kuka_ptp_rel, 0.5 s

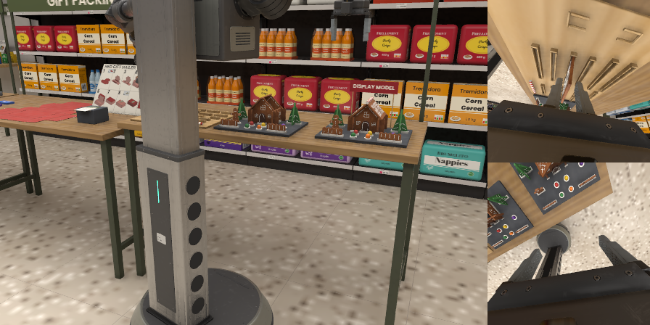R joints -30 141 33 126 -57 29 162, 422 -341 1246, 0 0 -100, 0 -100 0, 110. L joints 82 79 -121 68 -45 44 12, 376 617 952, 14 -51 -85, 97 26 0, 24. Torso joints 882. Base. Camera -988 -1056 1285, 73 62 -31, 65 -76 0

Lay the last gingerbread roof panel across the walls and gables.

R: PTP_REL {A1 0.07, A2 -0.08, A3 -0.03, A4 0.08, A5 -0.02, A6 -0.03, A7 -0.01}
L: PTP_REL {A1 -7.87, A2 -2.76, A3 1.17, A4 -3.12, A5 8.01, A6 1.55, A7 2.84}
